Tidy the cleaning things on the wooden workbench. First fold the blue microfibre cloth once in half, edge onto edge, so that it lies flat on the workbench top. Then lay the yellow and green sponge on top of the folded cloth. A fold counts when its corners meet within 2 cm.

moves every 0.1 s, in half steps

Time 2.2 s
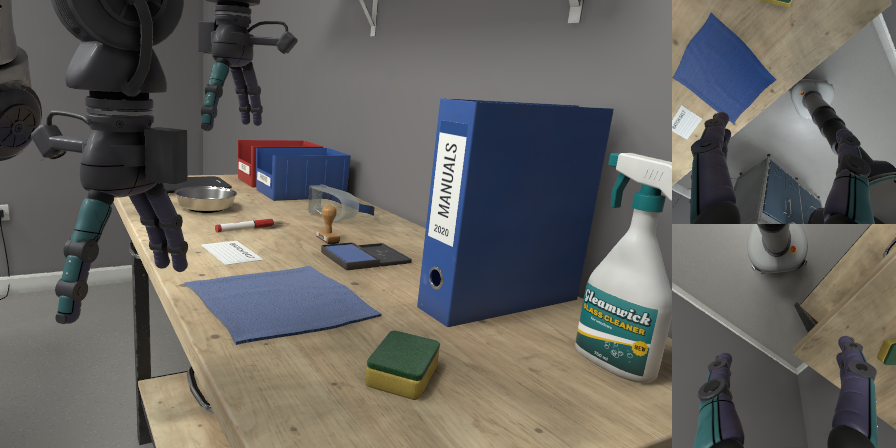C515 R465533332500600500532500595083t500450596i508549597m492549597e420472304 L470512400500600500468500405083t500550596i508451597m492451597e422459374

hold
L497504503500496500500t500496501i500503501m500503501
L496510509500490500500t500486504i500511503m500511503
L491520520500482500500t500497500i500503500m500503500
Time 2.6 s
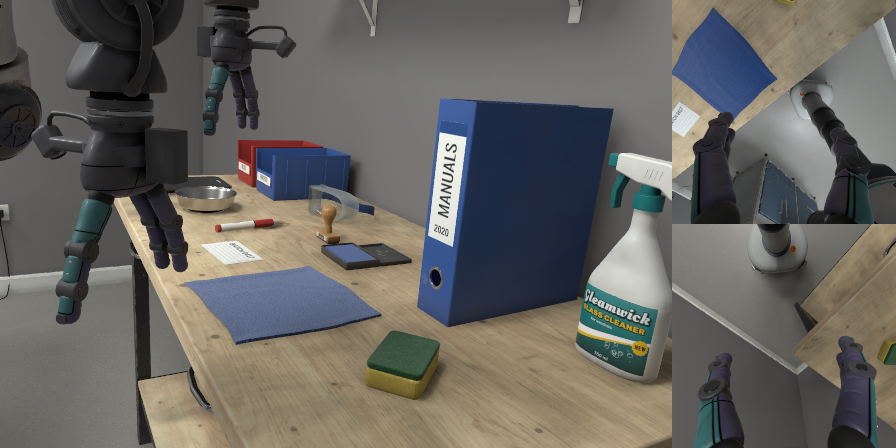C515 R465533332500600500532500595083t500450596i508549597m492549597e420472304 L469513402500600500473500404076t500543598i508456598m492456598e422459374

L486530529500474500500t500492502i500506502m500506502
L484538537500466500500t500482501i500514502m500514502
L483542541500462500500t500502498i500499498m500499498
L481542541500462500500t500505497i500498498m500498498
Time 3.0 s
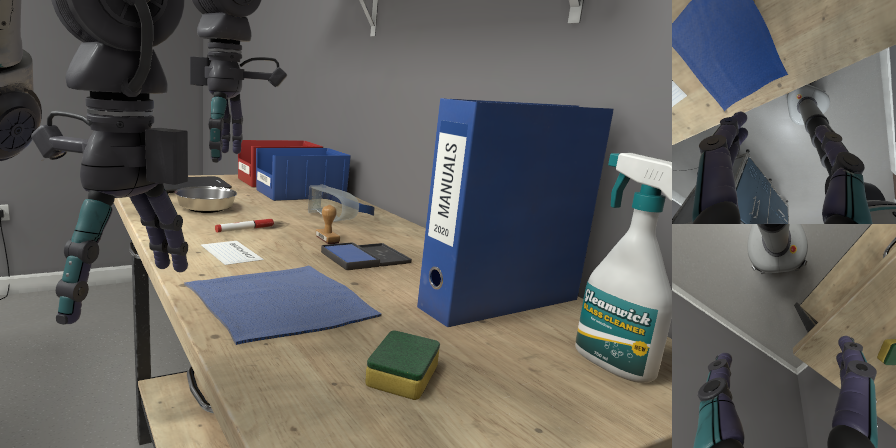C515 R465533332500600500532500595083t500450596i508549597m492549597e420472304 L466522410500600500498500400062t500536599i508462599m492462599e425460376

L481542541500462500500t500506498i500494498m500494498
L481542542500462500500t500485500i500510501m500510501
L481542542500462500500t500499499i500501499m500501499
L481544541502462501500t500501499i500501499m500501499
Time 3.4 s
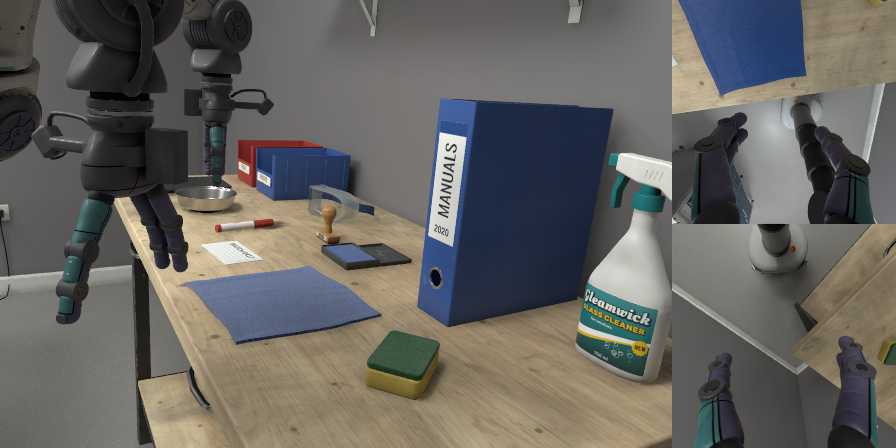C515 R465533332500600500532500595083t500450596i508549597m492549597e420472304 L461531419500600499526500404059t500534597i508464598m492464598e431461380

L481544541502460501500t500500499i500498499m500498499
L483542541500460500500t500483499i500510501m500510501
L483542541500462500500t500500499i500501499m500501499
L481544541500462500500t500503499i500502499m500502499
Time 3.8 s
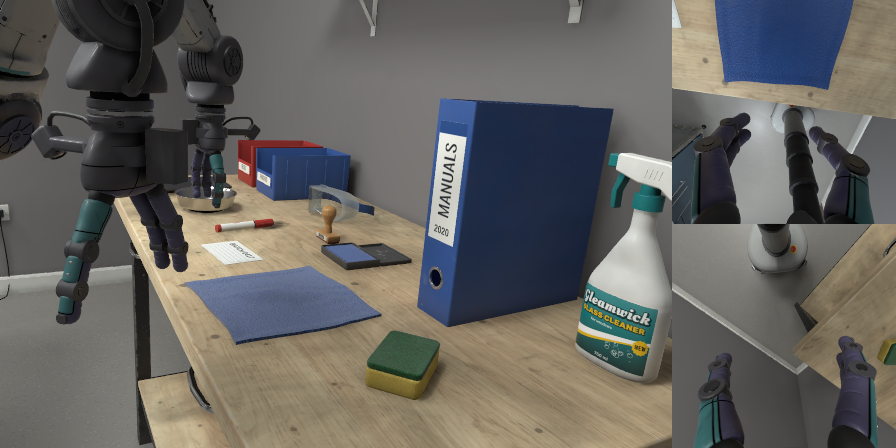C515 R465533332500600500532500595083t500450596i508549597m492549597e420472304 L458541428500600500553500415051t500529597i508467598m492467598e438463388

L481544542500462500500t500497499i500504499m500504499
L481542542500462500500t500480496i500515499m500515499
L481542541502462501500t500501500i500501500m500501500
L481542541502462501500t500501500i500503500m500503500
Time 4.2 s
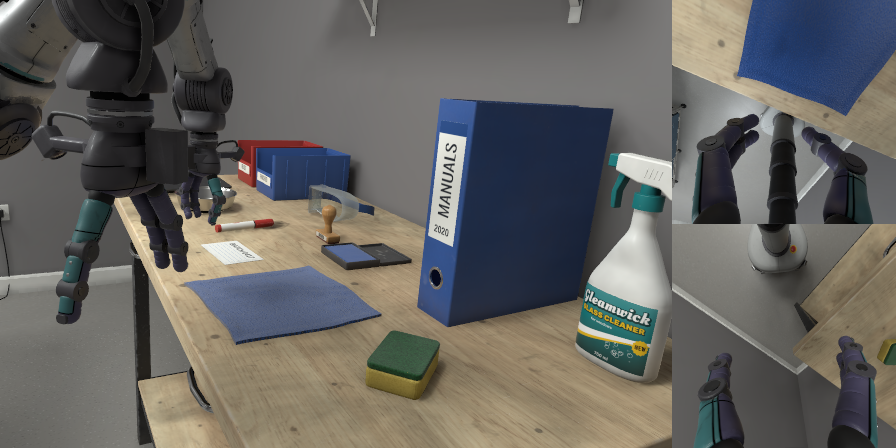C515 R465533332500600500532500595083t500450596i508549597m492549597e420472304 L454549435500600500573500431035t500520595i508474597m492474597e443466398

L481542541501462498500t500507501
L483542541501462498500t500502500i500501500m500501500
L481544541500462500500
L481542541500462500500
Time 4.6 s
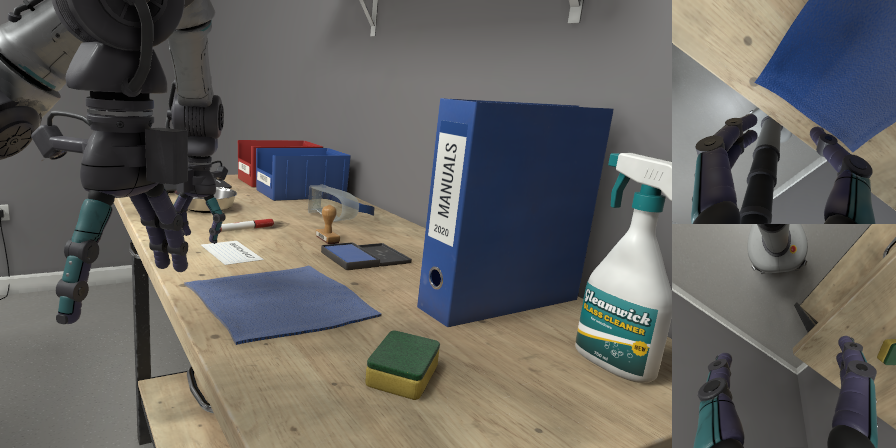C515 R465533332500600500532500595083t500450596i508549597m492549597e420472304 L450559445500600500591500458043t500528596i508473597m492473597e447472410

L482540539500464500500
L486532531500470500500
L490522522500480500500
L495512511502488501500
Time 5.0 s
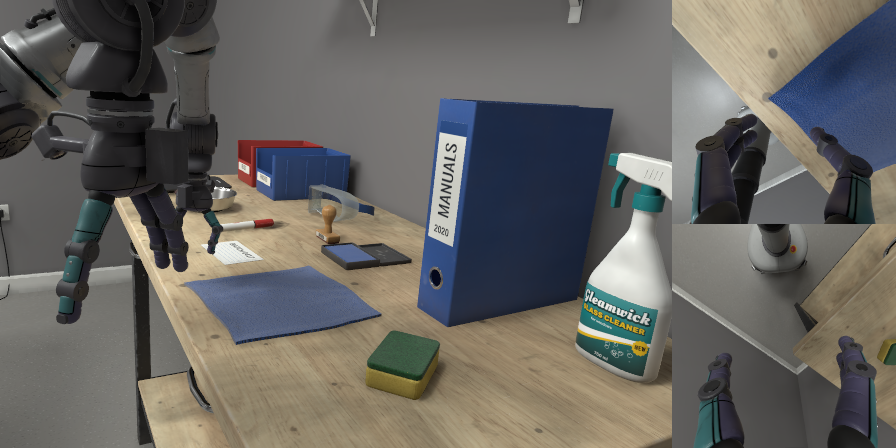C515 R465533332500600500532500595083t500450596i508549597m492549597e420472304 L447566451500600500597500476044t500528596i508473597m492473597e448478418

hold
hold
hold
hold
L500510500
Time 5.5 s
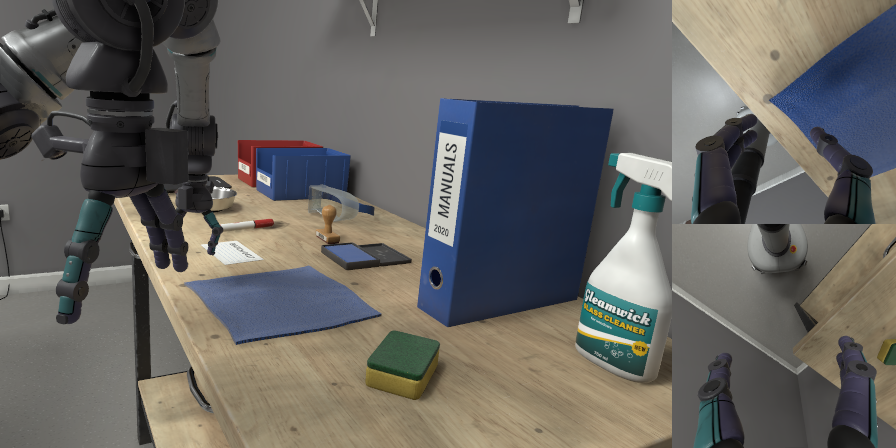C515 R465533332500600500532500595083t500450596i508549597m492549597e420472304 L447566452500600500597500477044t500528596i508473597m492473597e448478418

L501524502
L501542502
L503552503
L501548502
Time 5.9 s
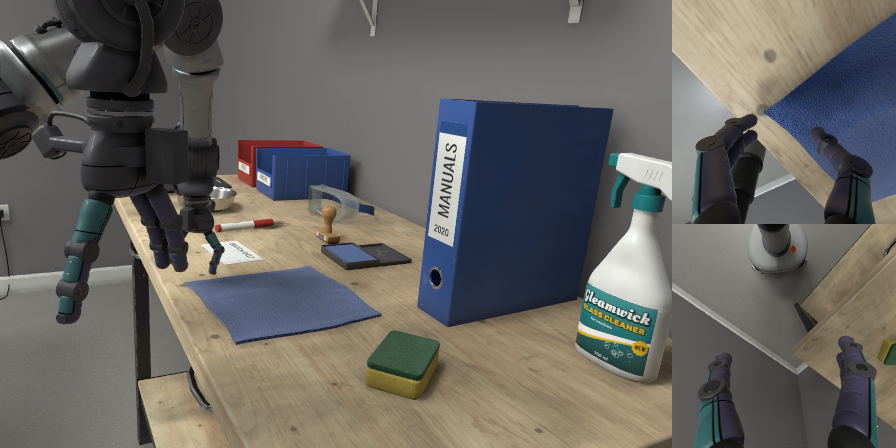C515 R465533332500600500532500595083t500450596i508549597m492549597e420472304 L448575452500600500597500477044t500528596i508473597m492473597e449483424

L501538502
L500526500
L500514500
L500506500
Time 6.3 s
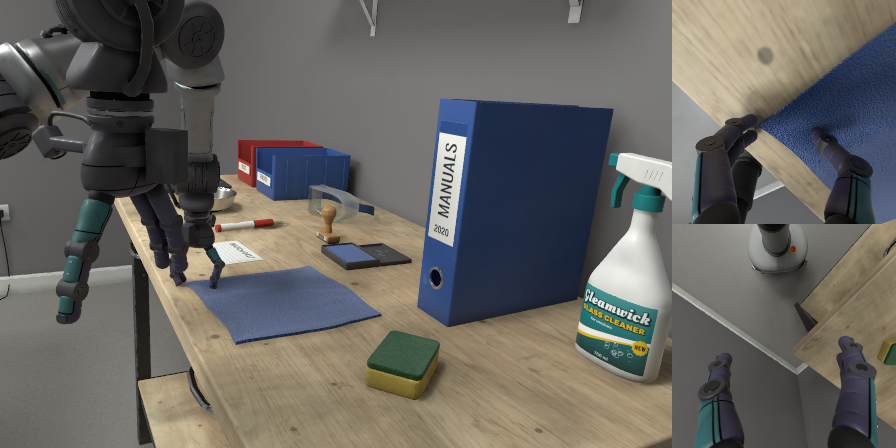C515 R465533332500600500532500595083t500450596i508549597m492549597e420472304 L448580452500600500597500477044t500528596i508473597m492473597e449487428

hold
hold
L502502501t500499500i500501500m500501500
L504502499t500494499i500505499m500505499
L504502499t500499500i500501500m500501500
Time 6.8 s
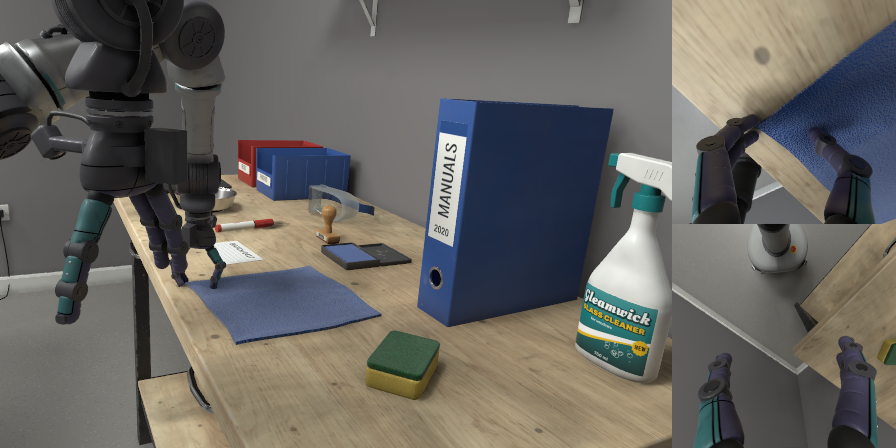C515 R465533332500600500532500595083t500450596i508549597m492549597e420472304 L449580452500600500597500477039t500525595i508475597m492475597e449487428

L504502499t500497501i500504500m500504500
L504502499i500501500m500501500
L507502498t500492499i500507499m500507499
L507502498t500486497i500512498m500512498
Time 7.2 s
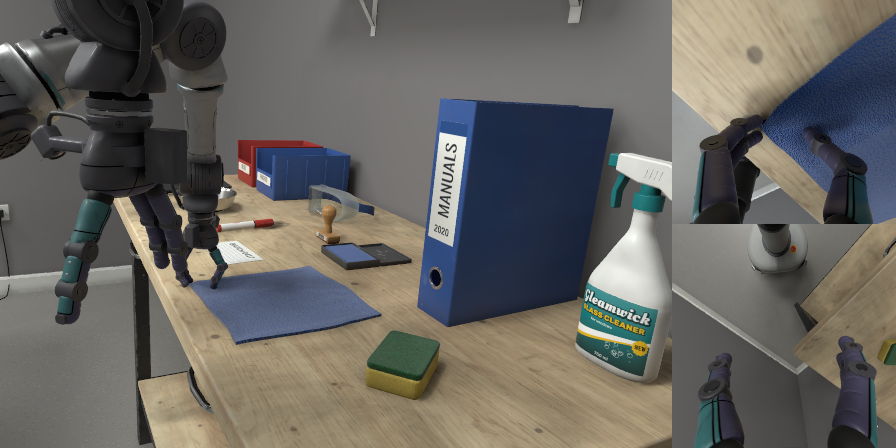C515 R465533332500600500532500595083t500450596i508549597m492549597e420472304 L450580452500600500597500477030t500520595i508479596m492479596e449488427

L504502499t500483495i500515497m500515497
L504500499t500485495i500513497m500513497
L504500499t500489496i500511497m500510497
L504500499t500492498i500508498m500508498
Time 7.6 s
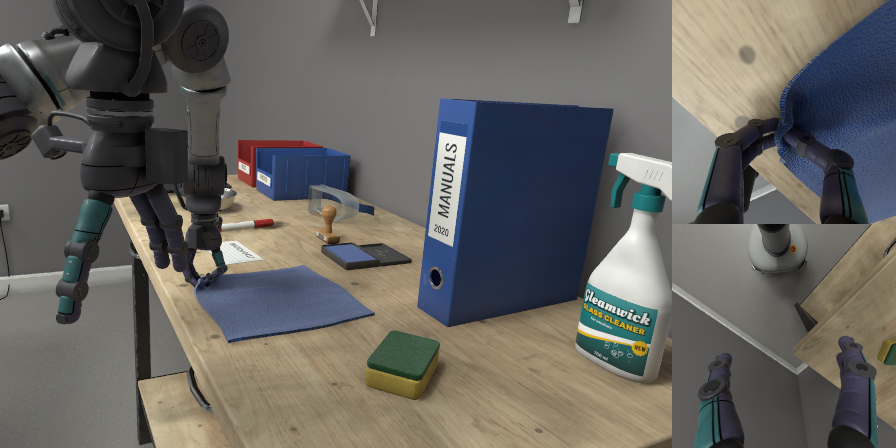C515 R465533332500600500532500595083t500450596i508549597m492549597e420472304 L451581452500600500597500477002t500506591i508492594m492492594e450488426

L505500497i500507498m500507498
L505498497t500493498m500507498
L506498500t500493497i500508498m500508498
L506500500t500492497
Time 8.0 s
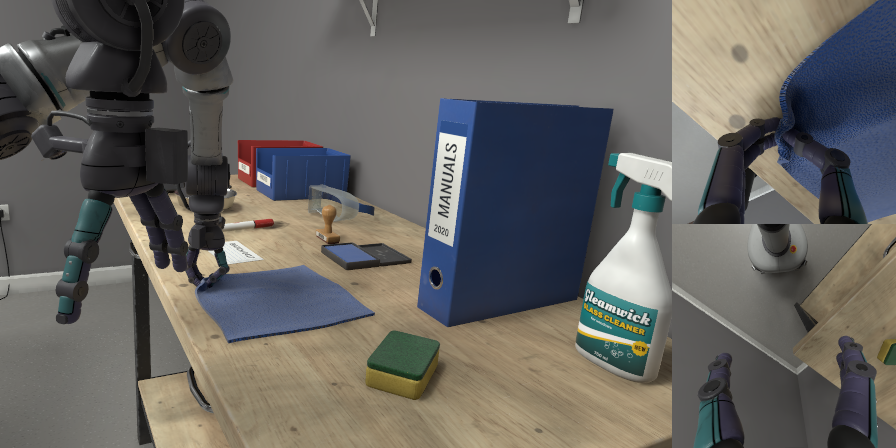C515 R465533332500600500532500595083t500450596i508549597m492549597e420472304 L452581451500600500597500477001t500505593i508493595m492492595e451488425

L504500499m500509497
L502500499t500491496i500509497
L502498499m500510496
L512488495499504502500t500490495i500510496
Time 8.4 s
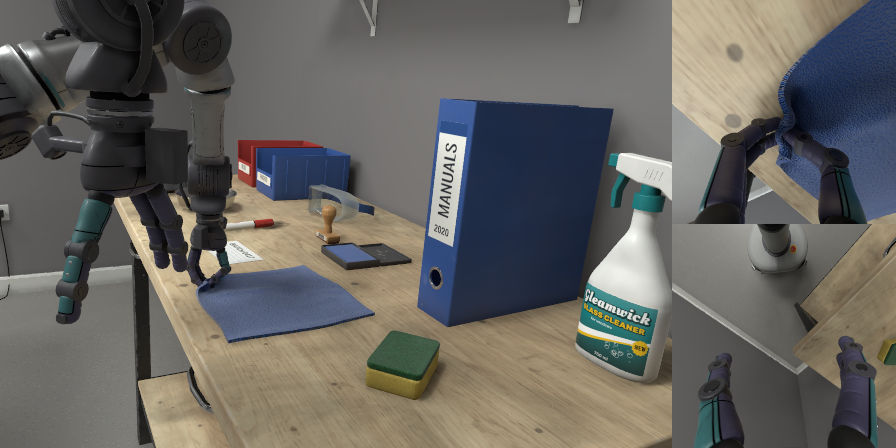C515 R465533332500600500532500595083t500450596i508549597m492549597e420472304 L453581451500600500597500477001t500505593i508493595m492493595e452489425

L525476490502510507500
L542458480505516514500m500510496
L552448474504520516500
L547454477505518514500
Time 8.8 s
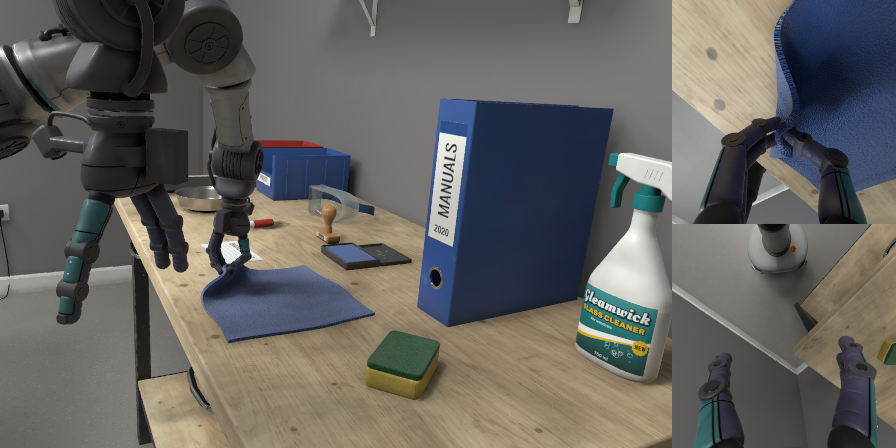C515 R465533332500600500532500595083t500450596i508549597m492549597e420472304 L462571447491599504593510465000t500505593i508493596m492493596e458488411

L533466484503514511500
L517482492
L505494497i500510495
hold
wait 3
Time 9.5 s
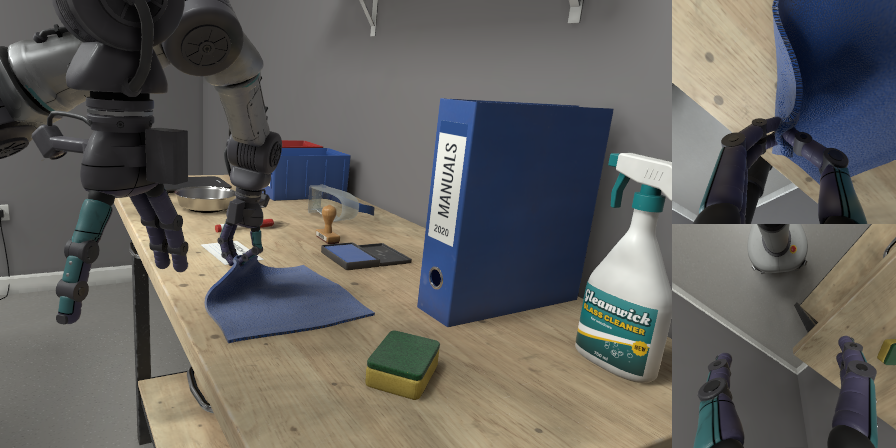C515 R465533332500600500532500595083t500450596i508549597m492549597e420472304 L465568445487599505591514461000t500505593i508493596m492493596e459488404

L505498495501506502500
L513496489503512503500
L524494479505520505500
L534492474504528509500m500510495
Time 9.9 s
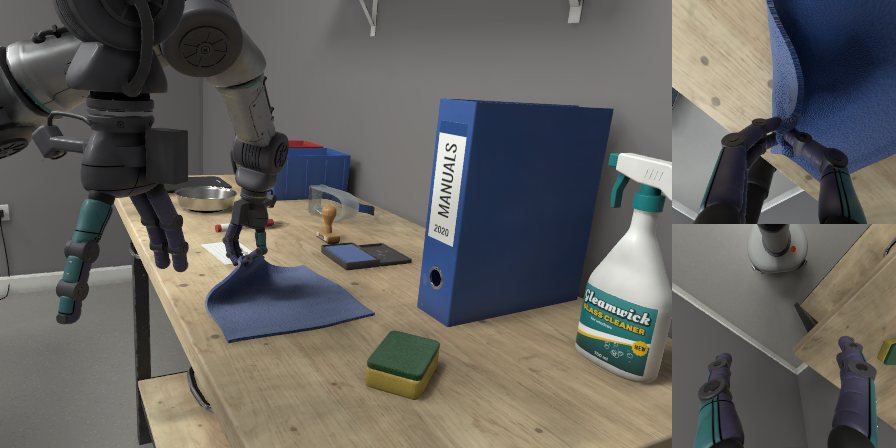C515 R465533332500600500532500595083t500450596i508549597m492549597e420472304 L468567443486599509587517454000t500505593i508493596m492493596e460488400

L539492469506534510500
L538492466508536510500
L530496462508536508500t500489495
L525498459506538508500
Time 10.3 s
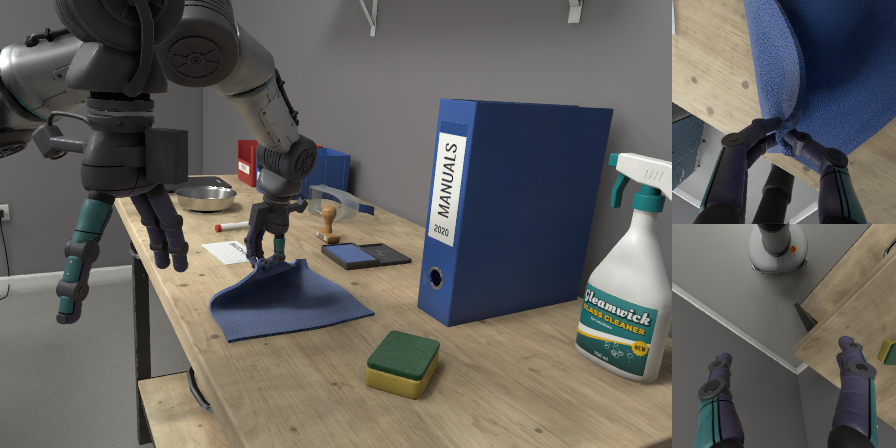C515 R465533332500600500532500595083t500450596i508549597m492549597e420472304 L476566436482597518571526435000t500504593i508493596m492494596e461491391

L518502455506538508500
L512504455507538506500i500511495m500511495
L506506454507536504500
L501508455505536503500
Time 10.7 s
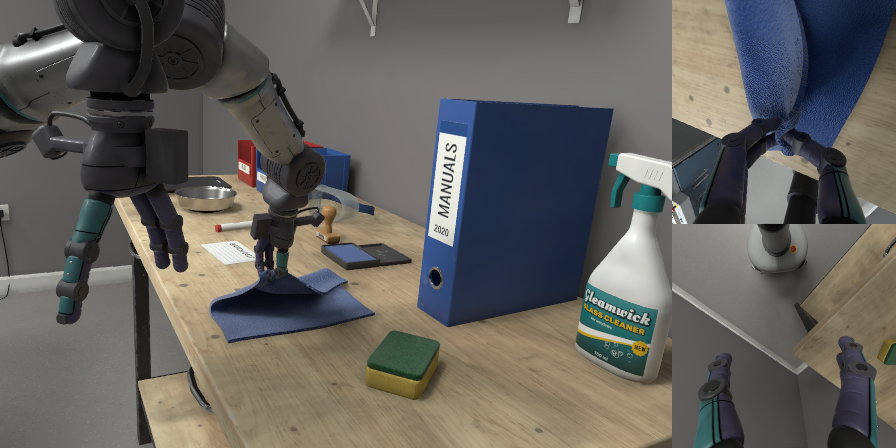C515 R465533332500600500532500595083t500450596i508549597m492549597e420472304 L479567427484595528549532419000t500504594i508493596m492494596e460491381

L493512457503538503500i500511495
L486516459502538501500t500491495i500510496m500509496
L482520464498538499500i500509496
L481524470494536498500t500492496m500508496
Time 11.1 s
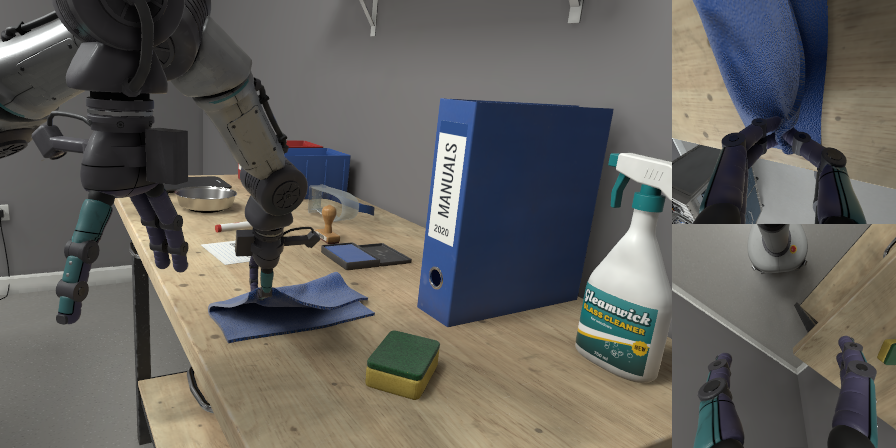C515 R465533332500600500532500595083t500450596i508549597m492549597e420472304 L477570419490594533528534410000t500504594i508493596m492494596e457489375

L483530479492532498500t500493497i500508497m500507497
L487532488490528499500t500494497
L491526494490520499500
L495516497494512498500t500494497i500507497m500506497
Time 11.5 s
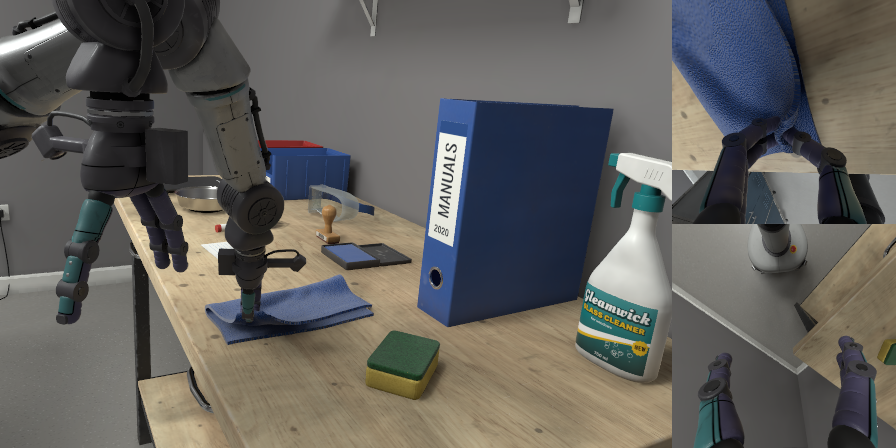C515 R465533332500600500532500595083t500450596i508549597m492549597e420472304 L474577415498596527506527404000t500505594i508493596m492494596e458487382

L496508499t500497499i500505498m500504499
L498502499t500502501i500500499m500499500
L500500500498500499500t500506502i500497501m500496501
L500500500t500506501i500497500
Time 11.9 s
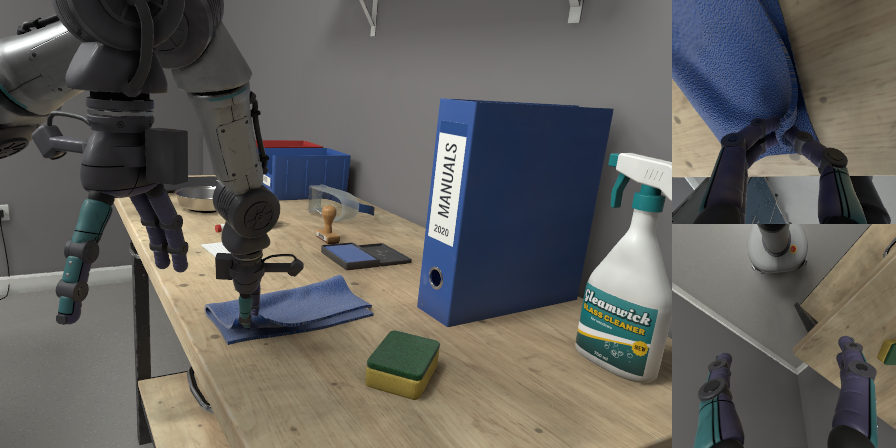C515 R465533332500600500532500595083t500450596i508549597m492549597e420472304 L474578415500597526503526404004t500507595i508492596m492492597e459487383

Lt500505501m500497500
hold
Lt500503500i500497500m500497500
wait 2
Lt500501500i500498500
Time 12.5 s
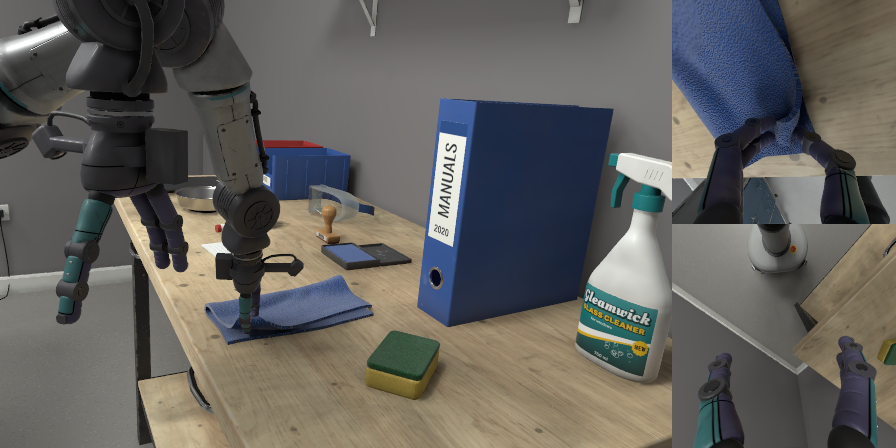C515 R465533332500600500532500595083t500450596i508549597m492549597e420472304 L474578415500597526503526403014t500513596i508488597m492488597e459487384

L499498498t500503500i500497500m500497500
Lt500502500i500498500m500498500
L499498496t500505500i500495500m500495500
L500496494t500501500i500498500m500498500
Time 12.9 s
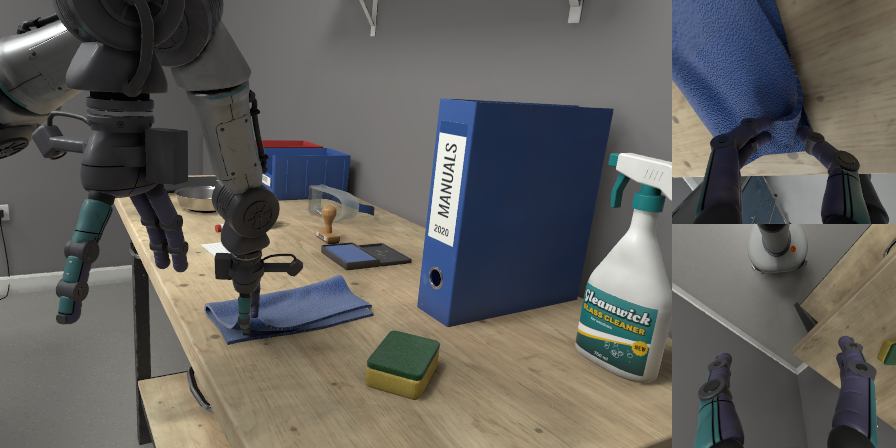C515 R465533332500600500532500595083t500450596i508549597m492549597e420472304 L474578414500597526503526403022t500517596i508484597m492484597e458487383

L500488492t500504500i500496500m500496500
L498478493m500497500
L489462495494500500500
L480452499485500500500
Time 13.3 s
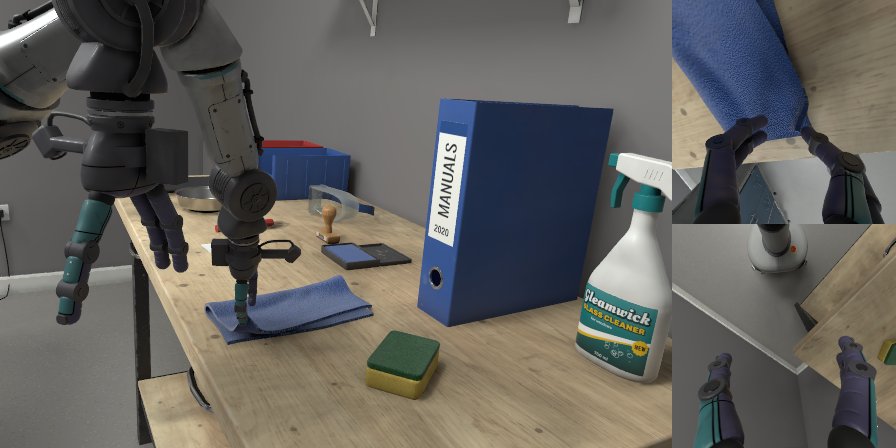C515 R465533332500600500532500595083t500450596i508549597m492549597e420472304 L473573413500597524503524403027t500520596i508481597m492481597e456482382

L475456500484500500500
L477470500485500500500
L485484500492500500500
hold
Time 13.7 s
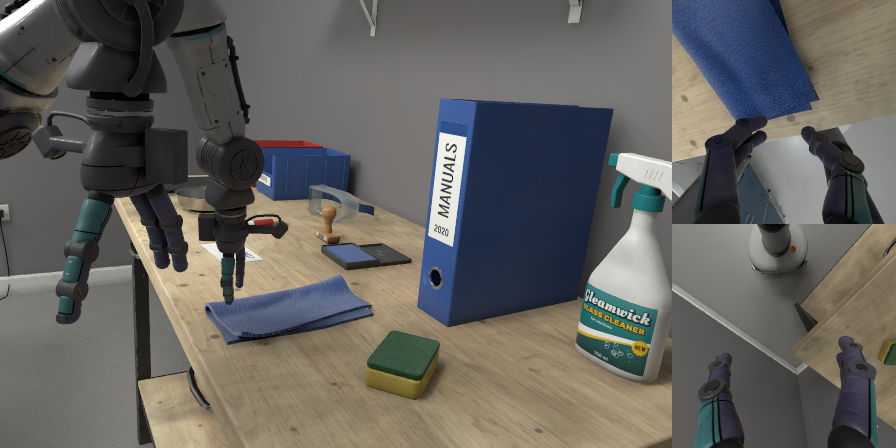C515 R465533332500600500532500595083t500450596i508549597m492549597e420472304 L468566412500599514503514401028t500520596i508481597m492481597e451474389

hold
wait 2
L506510500
L511524499
L516536496
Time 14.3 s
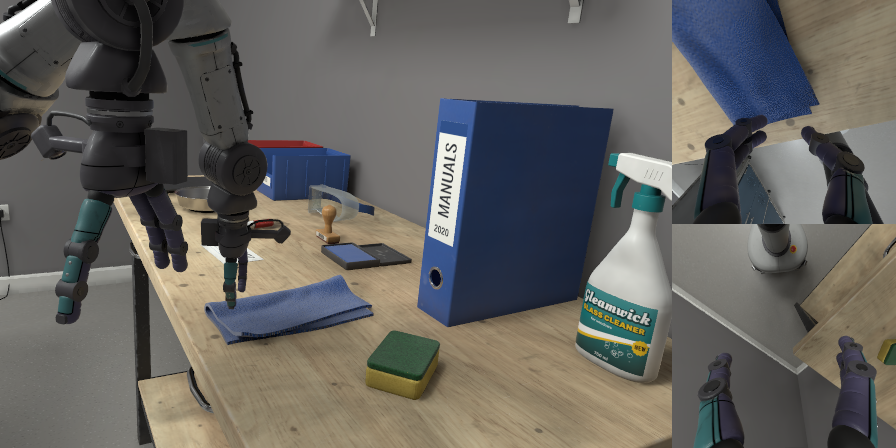C515 R465533332500600500532500595083t500450596i508549597m492549597e420472304 L469569412500599514503514401028t500520596i508481597m492481597e453476389

L517544492
L511542488
L505534489
L502524492
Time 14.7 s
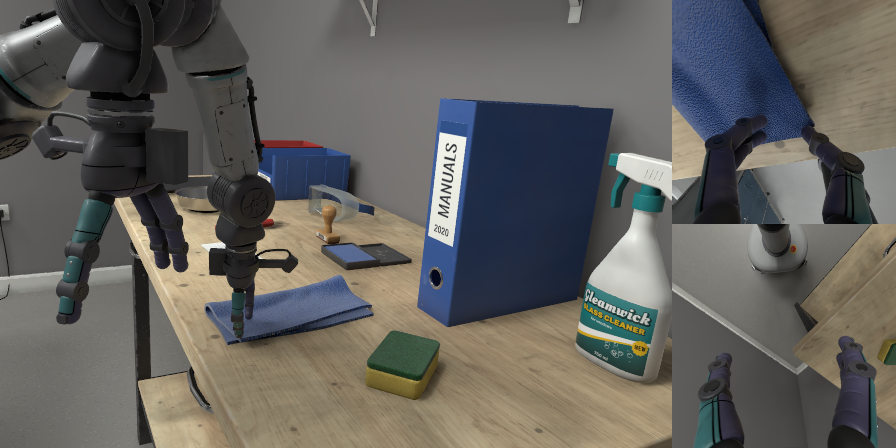C515 R465533332500600500532500595083t500450596i508549597m492549597e420472304 L472577410500599514503514401028t500520596i508481597m492481597e458483389

L501514496
hold
L498496499
L498478499
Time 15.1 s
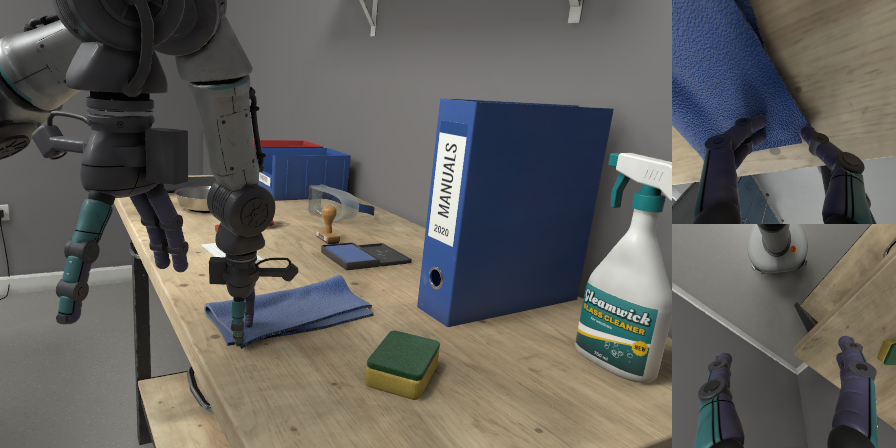C515 R465533332500600500532500595083t500450596i508549597m492549597e420472304 L472579410500599514503514401028t500520596i508481597m492481597e458484390

L500466500
L503470503
L505482505
L510484509
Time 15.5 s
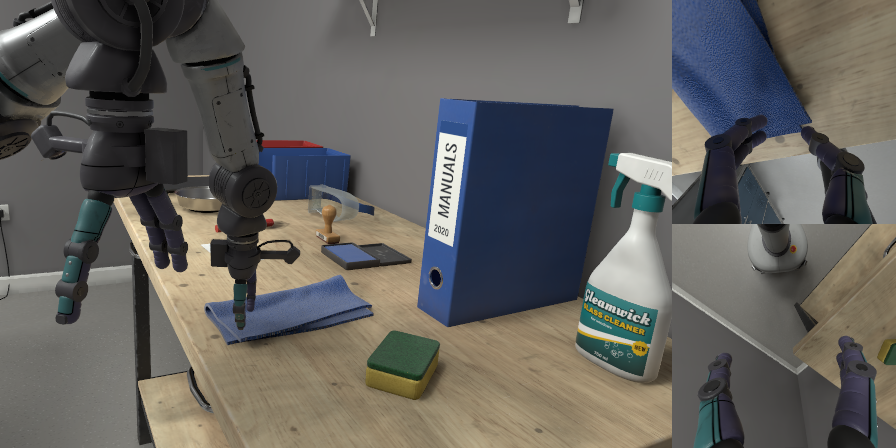C515 R465533332500600500532500595083t500450596i508549597m492549597e420472304 L473573410500599514503514401028t500520596i508481597m492481597e456480388

L515480512t500501500i500499500m500499500
L519478515500496500500
L524480521501490498500
L532484527502482494500t500501500i500499500
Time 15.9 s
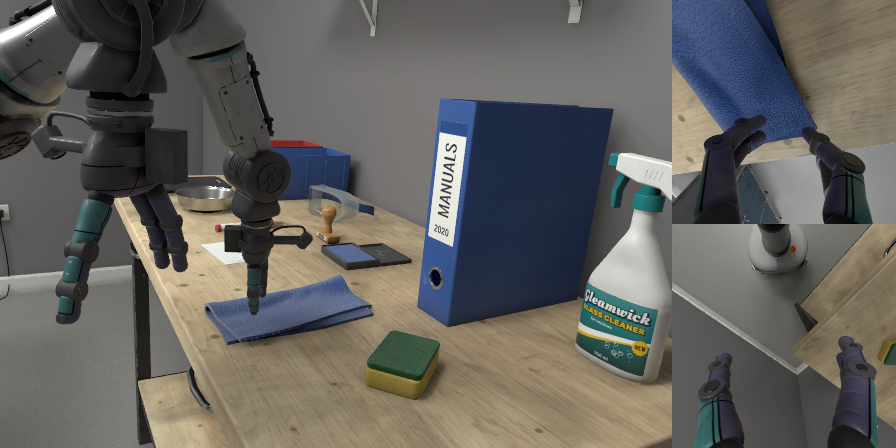C515 R465533332500600500532500595083t500450596i508549597m492549597e420472304 L477569414500599514507514401029t500521596i508480597m492480597e455479387

L539490533503474490500t500501500i500498500m500499500
L544494536505470489500t500501500
L546496537505466489500t500502500m500498500
L546496537505464489500
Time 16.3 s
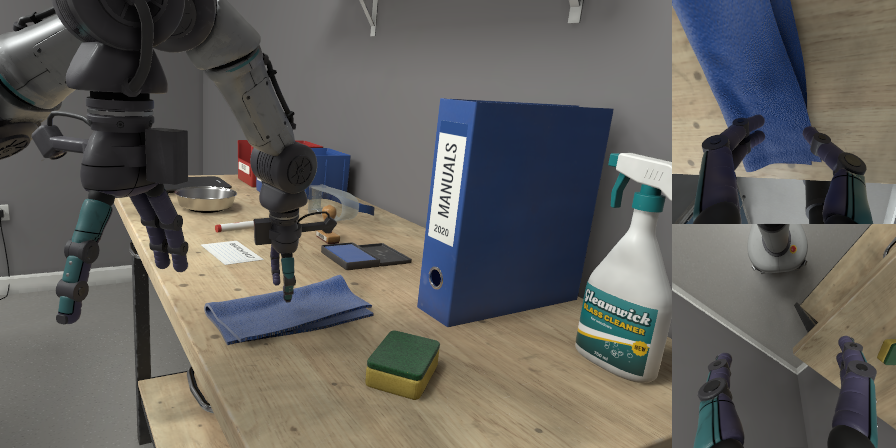C515 R465533332500600500532500595083t500450596i508549597m492549597e420472304 L486567421504598518529516406032t500522596i508479597m492479597e458484388

L546496539503464488500i500499500
L546496539504466486500m500499500
L546498539505466487500t500501500i500498500m500498500
L546498537505464489500
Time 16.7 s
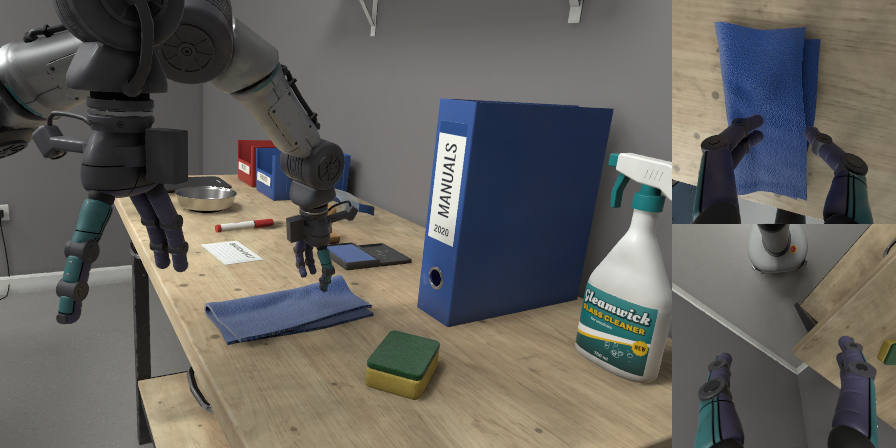C515 R465533332500600500532500595083t500450596i508549597m492549597e420472304 L495567429507597521551515415034t500523596i508478597m492478597e461491390

L548496537505464489500t500502500
L548496539505466489500i500499500
L546496539505466489500i500499500m500499500
L544496536503466488500
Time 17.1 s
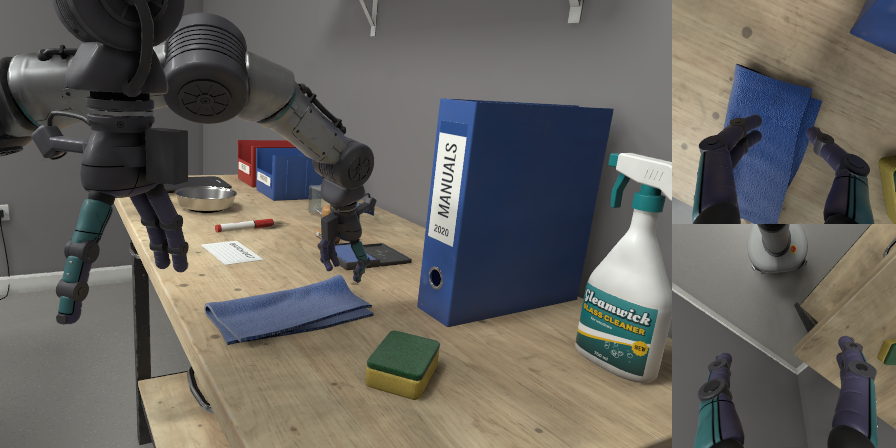C515 R465533332500600500532500595083t500450596i508549597m492549597e420472304 L506566438508596528575512435037t500525596i508477597m492477597e465501394

L541496533503468488500
L531498525504476491500
L519498515503486495500
L508498508
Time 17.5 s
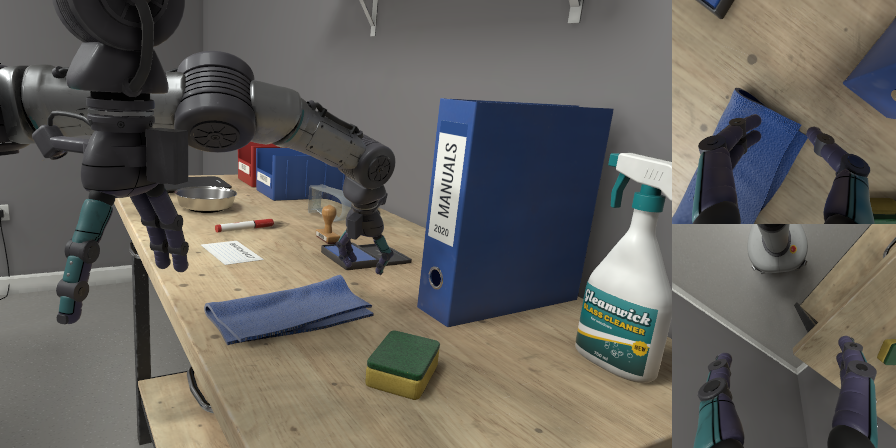C515 R465533332500600500532500595083t500450596i508549597m492549597e420472304 L513566443509594532586509449037t500525596i508476597m492476597e466508400

hold
hold
hold
L499512496498498499500
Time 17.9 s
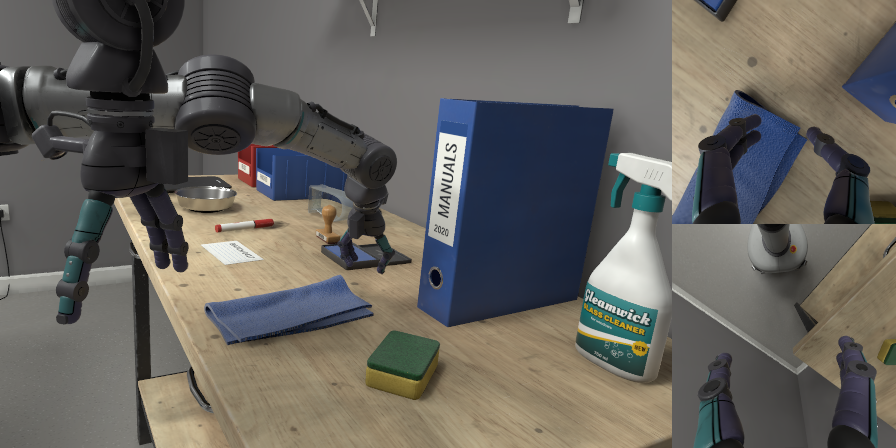C515 R465533332500600500532500595083t500450596i508549597m492549597e420472304 L514566444509595531586509450037t500525596i508476597m492476597e465509401

L500528494496498501500
L498542491493500502500
L497548489493500502500
L498542491
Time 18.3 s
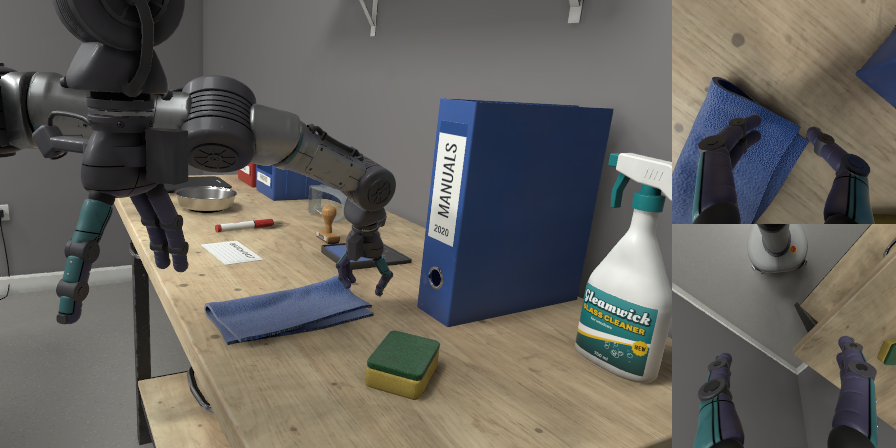C515 R465533332500600500532500595083t500450596i508549597m492549597e420472304 L513575442507596527586508450037t500525596i508476597m492476597e465514402

L499532498498500501500
L498522499
L500514500
L500506500
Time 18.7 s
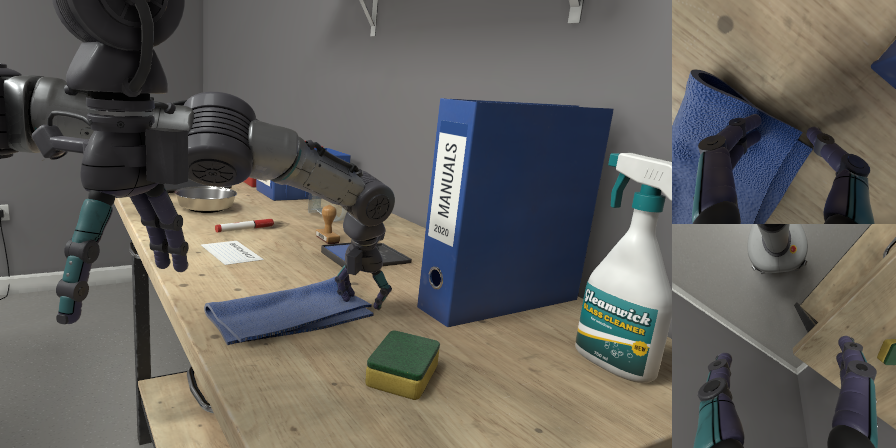C515 R465533332500600500532500595083t500450596i508549597m492549597e420472304 L513579441507596527586508450038t500525596i508476597m492476597e465519404

Lt500498500i500502500m500502500
L498500501t500496500i500503500m500503500
L495500503t500491498i500507499m500507499
L495500503t500498500i500502500m500502500
